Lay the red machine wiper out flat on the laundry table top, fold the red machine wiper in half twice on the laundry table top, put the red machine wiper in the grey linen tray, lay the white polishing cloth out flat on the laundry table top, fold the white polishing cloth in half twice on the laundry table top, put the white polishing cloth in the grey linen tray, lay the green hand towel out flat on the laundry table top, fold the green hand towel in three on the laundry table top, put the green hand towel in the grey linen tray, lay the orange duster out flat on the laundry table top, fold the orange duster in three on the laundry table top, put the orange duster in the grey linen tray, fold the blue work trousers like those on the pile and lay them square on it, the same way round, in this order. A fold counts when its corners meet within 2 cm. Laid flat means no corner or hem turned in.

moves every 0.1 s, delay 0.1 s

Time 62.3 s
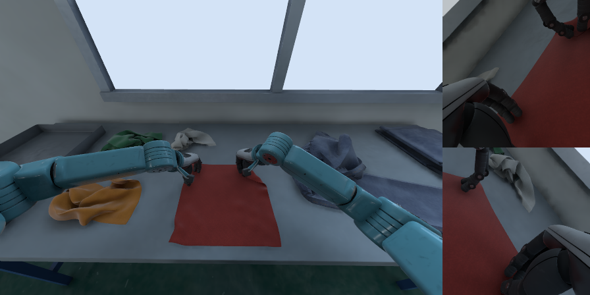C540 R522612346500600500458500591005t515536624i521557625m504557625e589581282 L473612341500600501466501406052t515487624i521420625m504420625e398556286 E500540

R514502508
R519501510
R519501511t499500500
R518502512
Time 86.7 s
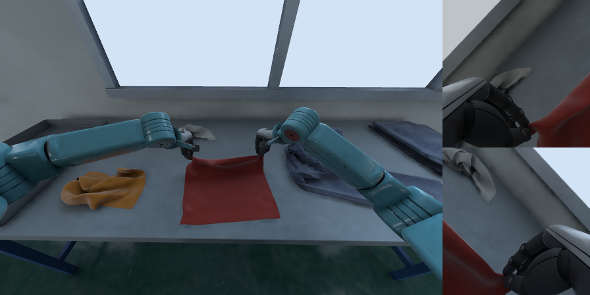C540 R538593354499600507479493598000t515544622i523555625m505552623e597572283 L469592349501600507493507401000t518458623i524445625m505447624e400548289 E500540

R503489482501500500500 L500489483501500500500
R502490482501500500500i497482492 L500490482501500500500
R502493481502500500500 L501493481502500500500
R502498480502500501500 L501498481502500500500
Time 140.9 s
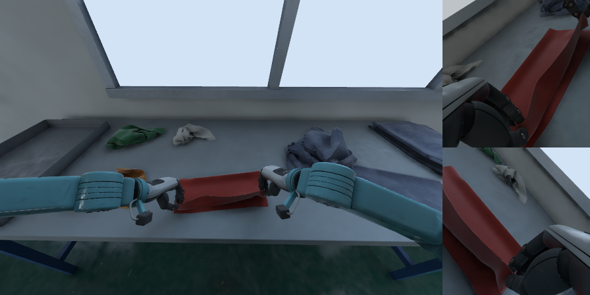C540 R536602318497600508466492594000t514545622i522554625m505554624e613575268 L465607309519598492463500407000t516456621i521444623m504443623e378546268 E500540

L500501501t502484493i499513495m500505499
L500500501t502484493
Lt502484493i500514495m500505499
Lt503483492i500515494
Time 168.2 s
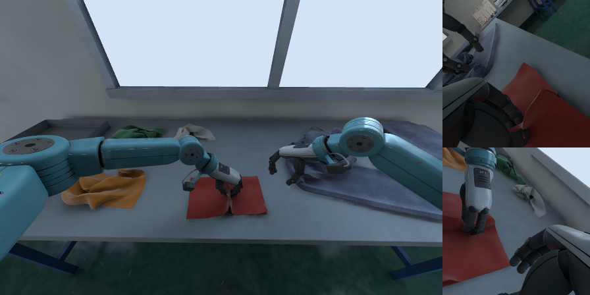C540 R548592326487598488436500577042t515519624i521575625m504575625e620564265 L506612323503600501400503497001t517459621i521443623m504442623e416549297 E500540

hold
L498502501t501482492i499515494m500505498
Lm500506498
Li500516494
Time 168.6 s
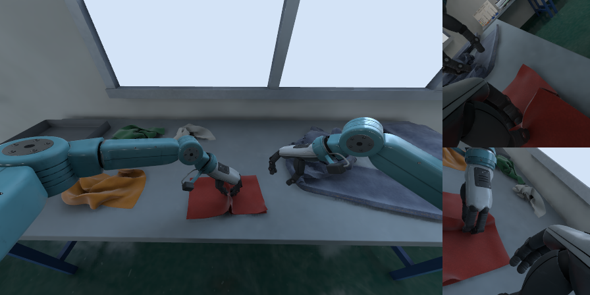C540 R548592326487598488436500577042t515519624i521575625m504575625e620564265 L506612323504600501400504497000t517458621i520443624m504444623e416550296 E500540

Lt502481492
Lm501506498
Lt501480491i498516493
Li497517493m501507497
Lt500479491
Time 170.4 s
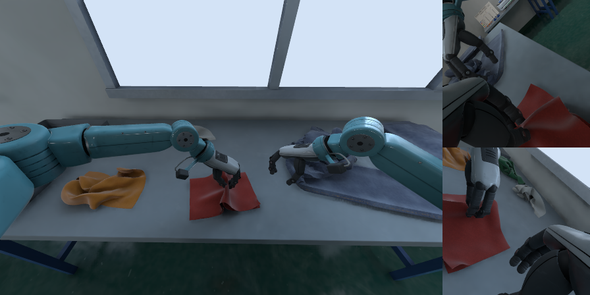C540 R548592326487598488436500577042t515519624i521575625m504575625e620564265 L504600323504600501400504497000t517459623i521443625m504445624e414543296 E500540

Lt500477489i497519492m501508496
hold
L501503500
L501509500t501476489
L502513499i498520491
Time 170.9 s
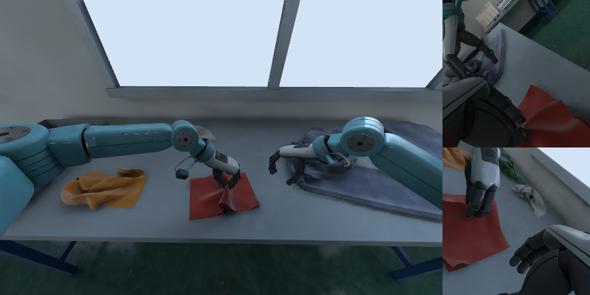C540 R548592326487598488436500577042t515519624i521575625m504575625e620564265 L504601323504600501400504497000t518459623i521444626m505446625e414543296 E500540

L502514499m500508496
L503514500
L502514500i494518492
L502514500
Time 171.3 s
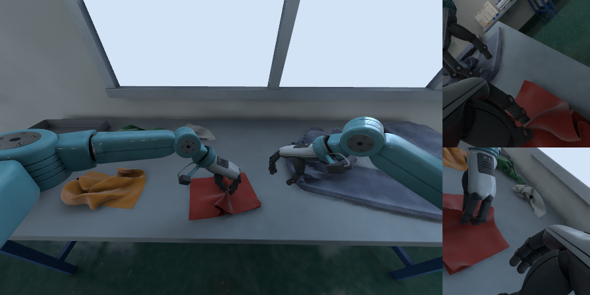C540 R548592326487598488436500577042t515519624i521575625m504575625e620564265 L505606323504600500400504497000t520460623i527445625m504446625e415546296 E500540

L502514500e504505501
L501514500t499478490i493516493m500507497e504504501
Lt497489496i494508496m500502499
Lt496503500i495499499m500495500
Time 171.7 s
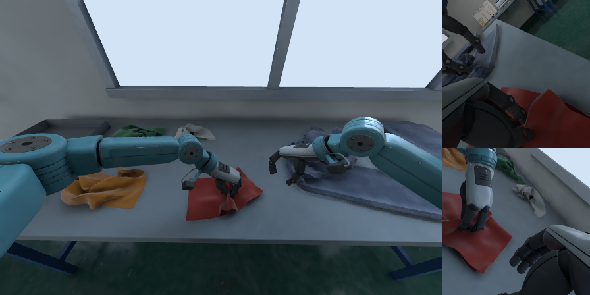C540 R548592326487598488436500577042t515519624i521575625m504575625e620564265 L506611323504600501400504497000t520460623i526445626m504446625e416549297 E500540

L500503500500500501500t497512501i499491499m500489500
Lt497509502i498495500m500494501
Lt498514502i498489501m500492501
L499502500t498511501m500496500
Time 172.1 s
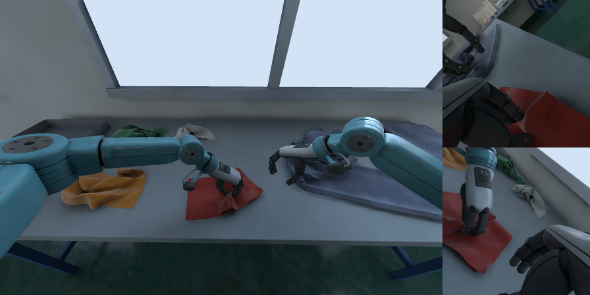C540 R548592326487598488436500577042t515519624i521575625m504575625e620564265 L506612323504600501400504497013t516466624i521438625m504438625e417548297 E500540

L498502499499500501500t499516500i499490500m500491500
Lt499510500i501498500m500497500
Lt500513500i501495500m500494500
hold
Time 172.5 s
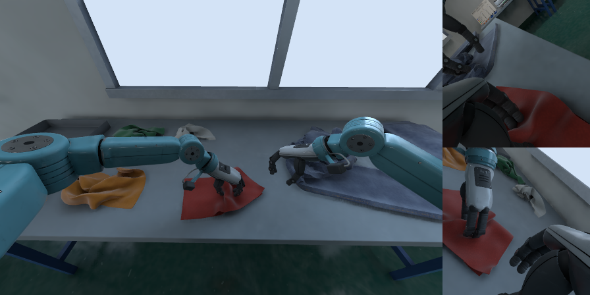C540 R548592326487598488436500577042t515519624i521575625m504575625e620564265 L506612323503600500400503497033t514479624i521430626m504431625e417548297 E500540

L500503500500500501500t501514500i500490500m500491500
Lt501508500i500494500m500495500
Lt502512499i500490499m500492500
L497499500t502506500i500494500m500495500
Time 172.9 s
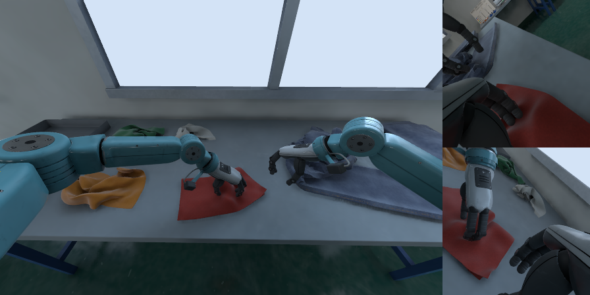C540 R548592326487598488436500577042t515519624i521575625m504575625e620564265 L506612323502600500400502497051t514489624i521423626m504423625e417548297 E500540

L495492500i500495500m500496500
L493485500t500493501i500507500m500505500
L492483500t499487500i500512500m500505500
L493487499t499487500m500505500
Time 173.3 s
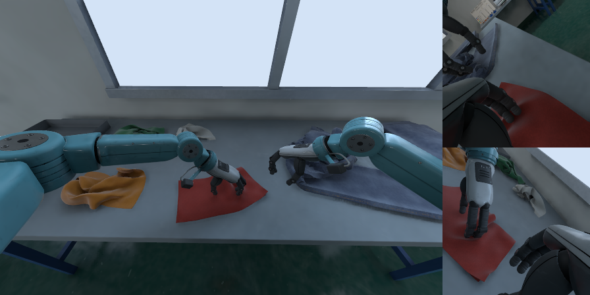C540 R548592326487598488436500577042t515519624i521575625m504575625e620564265 L504608323502600500400502497055t515491624i521421625m504422625e414546296 E500540

L496493500t500490500i500505500m500505500
Lt500497500m500505500
Lt500497500
Lt500496500i500504500
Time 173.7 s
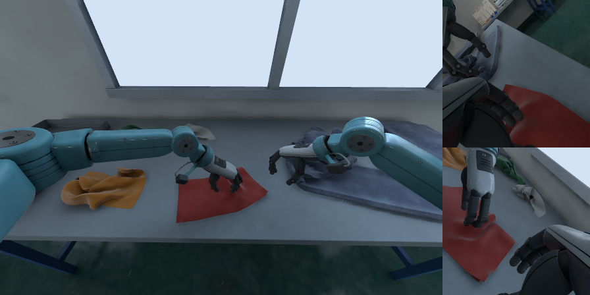C540 R548592326487598488436500577042t515519624i521575625m504575625e620564265 L503605323502600500400502497037t515480624i521428625m504427625e413545296 E500540

R498501502501499500500t500503500i500498500m500497500 L498500501500499500500t500499500i501500500
R486505511503493499500i500499500m500499500 L485500504500496500500t500496499i500503499m500502499
R474510522505486498500t501510498i500495499m500497499 L470499507500492500500t500501500i500498500m501500500e476494490
R467512527505482497500t500504500i500496500m500495500 L463498509500489500500t500501500m500499500
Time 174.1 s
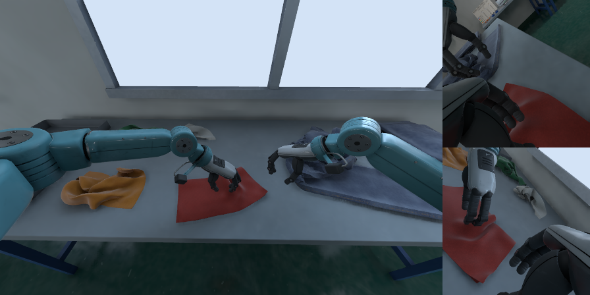C540 R544594329488599490431499572038t515521624i521574625m504574625e615566270 L498605324502600500400502493031t515477624i521431625m504429625e408544294 E500540

R467512527506482497500t500503500i500494500 L464498508500489500500m500499501
R469513527506482498500i500497501m500496500 L464499507500489500500
R469514527506482498500t500505500i500495500m500495500 L464499508500489500500
R468515527506482498500t500503500i500496500m500495500 L463498509500490500500
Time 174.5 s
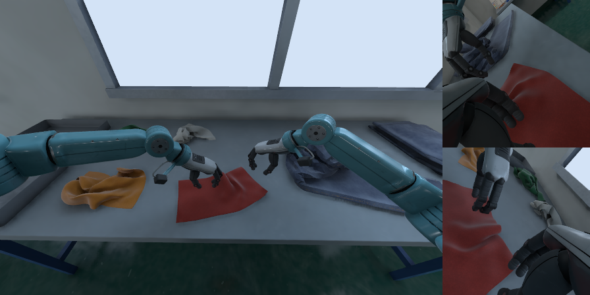C540 R533598339493600495416497554028t515526624i521568625m504569625e604569280 L485605327502600501402502479035t515478624i521429625m504428625e399543289 E500540

R470514525507484498500t500503500i500495500m500495500 L466498508500490500500e478495484
R481509516505490498500t500503500i500496500m500495500 L478499505e487495490
R493503506i500496500
Rt500503500
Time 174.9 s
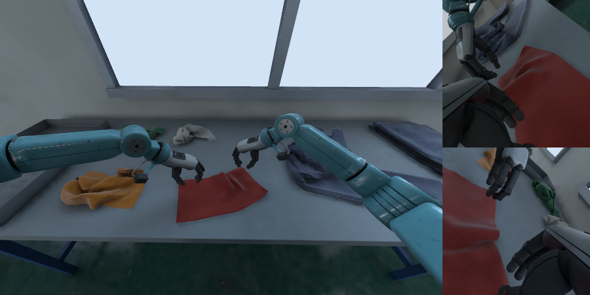C540 R521603349497600501406496534018t515529624i521563625m504563625e590569288 L472604330502600501406503466035t515478624i521429625m504428626e391541282 E500540

Rt500501500
Rt500506499i500495499m500497499
R501503500t500499500i500499500m500499500 L500503500
R502508500t500504499i500497499m500499499 L500508501
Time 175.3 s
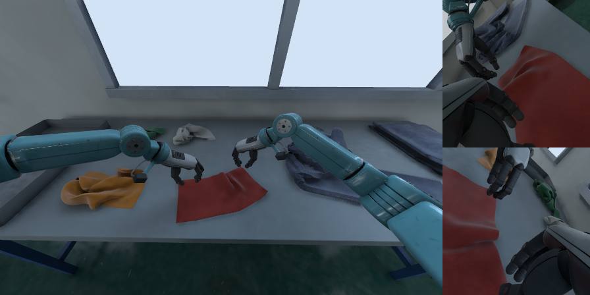C540 R521604349497600502406496534010t516534624i521558625m504559625e590570288 L472604330502600501406502466035t515478624i521429625m504428626e391541283 E500540

R502512500t500499501i500502501m500502501 L500512501
R502513499 L500514501
R502513499 L500514501
R502513499i500501500 L500514501
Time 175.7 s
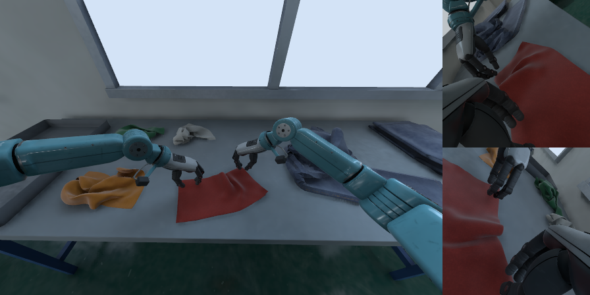C540 R522608349497600502406496534012t515533624i521560626m504560626e590571287 L472608330502600501406502466035t515478624i521429625m504428626e391543283 E500540

R503510499500502500500 L500511500
R507505498500505500500
R510501497500507500500
R511501497500507500500
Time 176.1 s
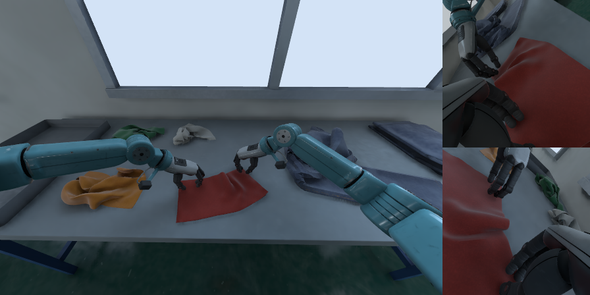C540 R524611348497600502408496539012t515533624i521560626m504561626e593574285 L472611331502600501406502466035t515478624i521429625m504428626e392545284 E500540

R510501496500507500500 Lt500499501
R510501496500508500500t499499500
R510501497499508500500
R511501497499508500500
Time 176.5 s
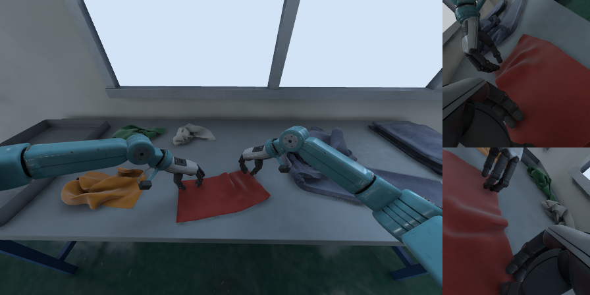C540 R528611347497600502412496547012t515534624i521561626m504561626e597574283 L472611331502600501406502466035t515478625i521429625m504428626e392545284 E500540

R510501497500507500500e511498493 Lt501499500
R509501496500507500500e511497493
R508501496500507500500m500500499
R508501496500507500500t500499500i500500499
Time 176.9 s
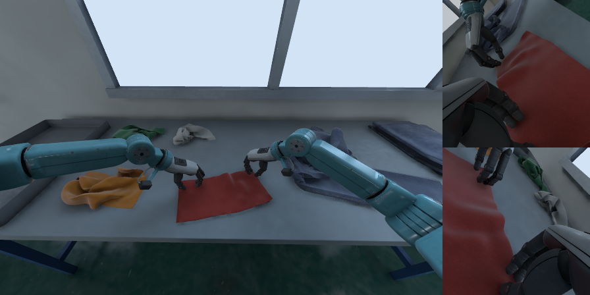C540 R532612345497600502419496558012t515533624i521560626m504561626e602574279 L472611331502600501406502466034t515478625i521429625m504428626e392545284 E500540

R509501496500506500500
R508501495500506500500
R508501495500506500500
R508501496500507500500t500502499
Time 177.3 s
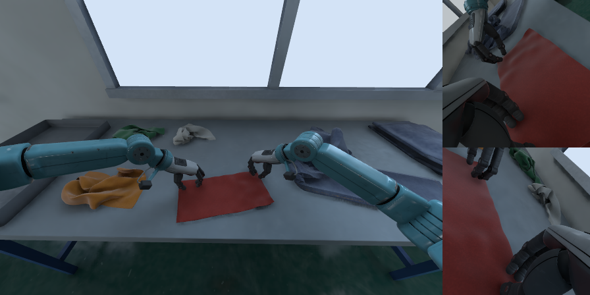C540 R535612343497600503423496564012t515534624i521560625m504561625e605574277 L472611331502600501406502466034t515478625i521429625m504428626e392545284 E500540

R507497497499505500500t501506499i500498500m500499500 L499501500
R505492498t501507498i500497499m500498499 L499495499
R502487499i500496499 L499490499
R501486499t499495502i500502501m500501501 L499486500
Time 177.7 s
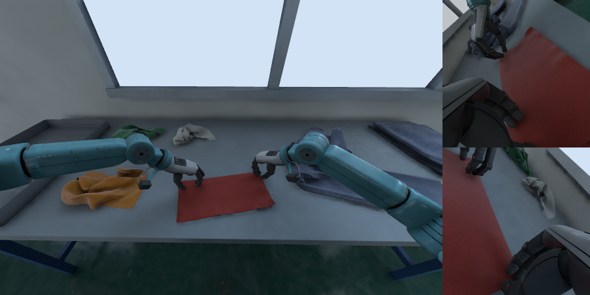C540 R538610342498600502428497569004t516539623i521558624m504559624e608573274 L472610330502600501406502466034t515477625i521429625m504428626e391544283 E500540

R500487495500497500500t499491502i500505501m500504501 L499486502t500501500
R500489486500490500500i500505501 L500487505500503499500
R499490480500485500500t500494500i500505500m500504500 L501489507500505499500
R499490477500484501500t500496500 L501490508500506500500
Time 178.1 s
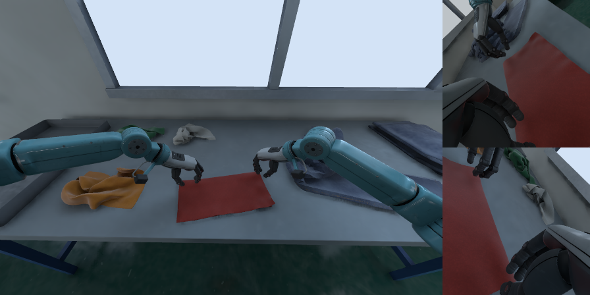C540 R538605339498600502424497565015t515533624i521562625m504562625e609571274 L471605331502600501405503468034t515478625i521429625m504428626e391543283 E500540

R499490477500484500500t500495500i500504500m500504500 L501490508500506500500
R498490477500484500500 L500489508500506500500
R498489478500484500500t500496500i500504500m500504500 L500489508500505500500
R499489478499484500500 L501489507500505500500e506495505
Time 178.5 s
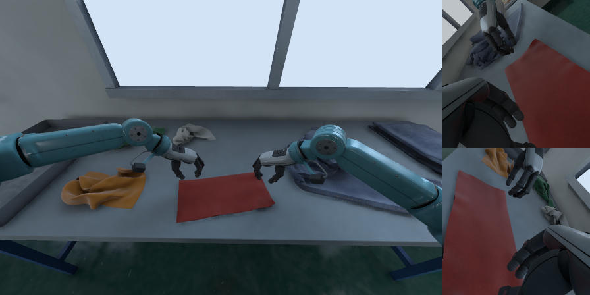C540 R538601329497600502411496545024t515527624i521566625m504567625e612569272 L472601335503600501403503476035t515478625i521429625m504428626e393543285 E500540

R499490478499484500500t500496500i500504500m500504500 L501489507500506500500e507495505
R499490479500484500500 L500490508500506500500
R499492483500487500500 L501492506500504499500
R500496491499493500500 L500496503
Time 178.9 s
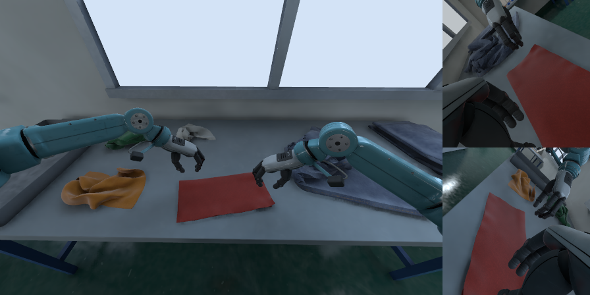C540 R537596320497600502403496523032t515524624i521571625m504571625e614567271 L472596338503600501401503484035t515478625i521429625m504428626e396542287 E500540

R500499498 L500499501
hold
hold
R484506498500496500500 L513506500
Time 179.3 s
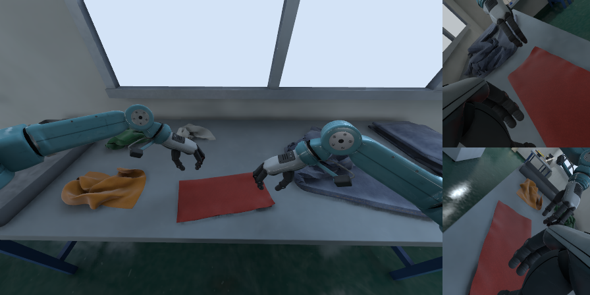C540 R537595318496600501402496517034t515523624i521571625m504571625e614567271 L472595339504600501401504486035t515478625i521429625m504428626e396542287 E500540

R468511495500491500500 L527512500
R461514494500488500500 L533515500499499500500
R461513493500488501500 L532514500e521503512
R460513492500488501500 L532513500e522502512
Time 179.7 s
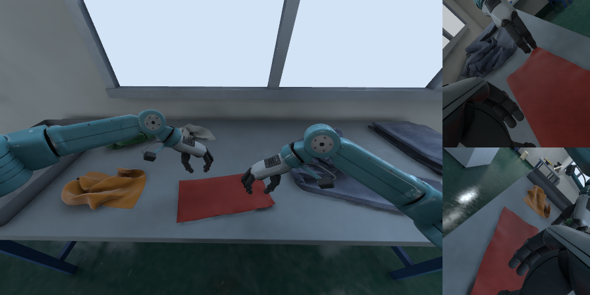C540 R527599316496600500400496507034t515523624i521571625m504571625e607570276 L481599338504600500401503485035t515478625i521429625m504428626e402544291 E500540

R460514492500488500500e471508517 L532514500501499500500t500499500i500501500m500501500e522504511
R461514492500488500500 L531514501501498500500e523505509
R464512492500489501500 L529512501e522505508
R477508494 L519507500500499499500e514503505
